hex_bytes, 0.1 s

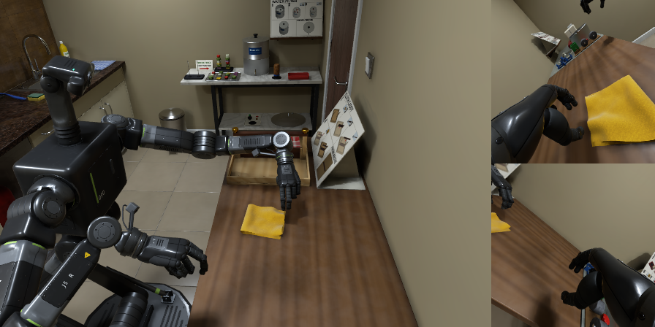R -163 650 548, 34 94 0, 94 -34 -1, 47, tips 15 15 125, 24 78 126, 7 78 126, -10 40 66, -21 39 59. L 105 762 928, 2 96 -26, -4 27 96, 44, tips 15 -18 124, 24 -76 125, 6 -76 125, -10 -40 66, -22 -39 60. Base. Camera 833, -2 54 84, 100 4 0

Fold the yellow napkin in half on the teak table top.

80080080080080080081D80080080080080080080080080080080080080080080082A7D583478C8148787337FF80F8008007EF8008007EA800800800800800800800800800800
